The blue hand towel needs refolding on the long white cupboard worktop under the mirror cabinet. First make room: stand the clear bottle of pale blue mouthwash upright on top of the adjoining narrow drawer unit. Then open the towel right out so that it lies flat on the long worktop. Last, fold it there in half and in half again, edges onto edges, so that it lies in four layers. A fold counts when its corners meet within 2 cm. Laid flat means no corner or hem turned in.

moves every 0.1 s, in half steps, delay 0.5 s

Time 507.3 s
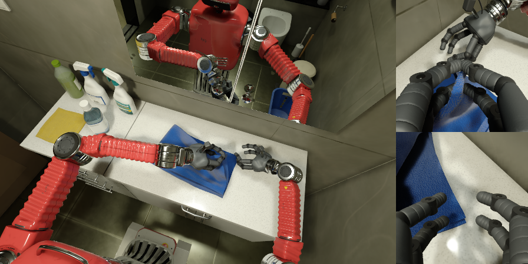C560 R563713345444559558572501569038t518473647i518527647m482527647r482473647e578692232 L532684328580556522527500404000t518504647i518494648m482491648r482507648e404664324

R497516499
R499510498t500502500i500498500m500498500r500501500
R499504498500500500500t500504499i500494498m500494498r500507498
R498500496t500501500i500498500m500498500r500503500
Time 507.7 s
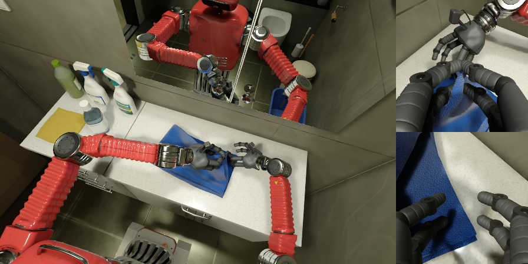C560 R555718349443561555572506569041t518472647i518528647m482529647r482472647e576692236 L532684328580556522527500404000t518504647i518494648m482491648r482507648e404664324

R495498496498500501500t500501500i500498500m500498500r500502500
Rt500506499i500491498m500492498r500508498
R495496496498500501500t500501500i500499500m500499500r500502500
Rt500503500i500497500m500497500r500503500
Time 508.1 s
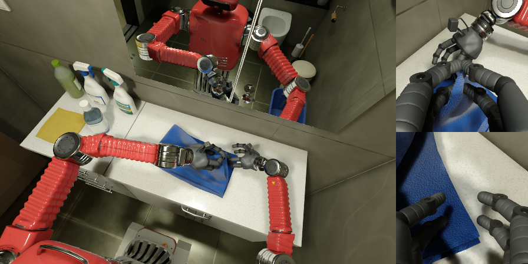C560 R554722349442561554572507569039t518472647i518528647m482528647r482472647e576694236 L532684328580556522527500404000t518504647i518494648m482491648r482507648e404664324

R497496495499500503500t500501500i500499500m500499500r500502500
R497496495497500504500t500508498i500488497m500489497r500511497
R497498495t500500501i500500501m500500501r500500501
R496498497496500502500t500502501i500499501m500499501r500501501
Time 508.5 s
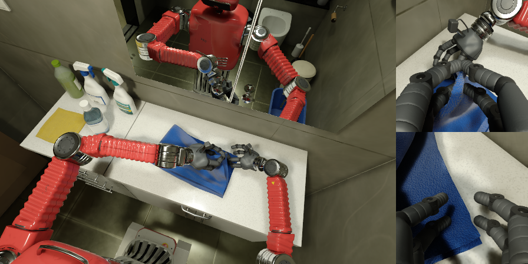C560 R553722349442561553572508569029t518477646i518521646m482522646r482479646e576694236 L532684328580556522527500404000t518504647i518494648m482491648r482507648e404664324

R496498497t500502501i500499502m500499502r500501502
R496496497499500503500t500505500r500504500
R497496495499500503500t500505500i500495500m500496500r500505500
Rt500505500i500495500m500495500r500505500
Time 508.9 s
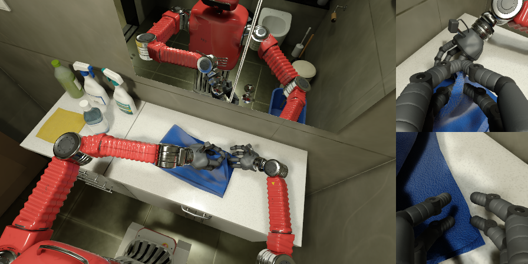C560 R553722348441561552572511569019t518481645i518516645m482517645r482484645e576694236 L532684328580556522527500404000t518504647i518494648m482491648r482507648e404664324

R498496496t500505500i500495500m500495500r500505500
R495496496t500505500i500495500m500495500r500505500
Rt500505500i500494500m500494500r500506500
R498498496498500501500t500505500i500494500m500494500r500506500
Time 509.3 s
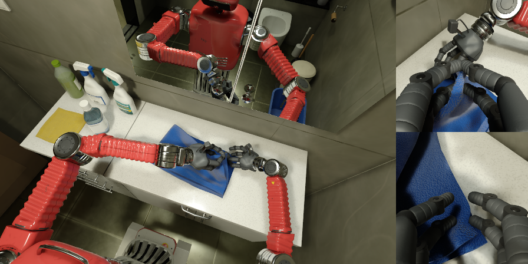C560 R552722348440561552572513568016t518484646i518515647m482517647r482485647e575694236 L532684328580556522527500404000t518504647i518494648m482491648r482507648e404664324

Rt500505500i500494500m500494500r500506500
R499496498t500505500i500494499m500493499r500507499
Rt500506500i500494499m500492499r500507499
R499494498502500499500t500507499m500491498
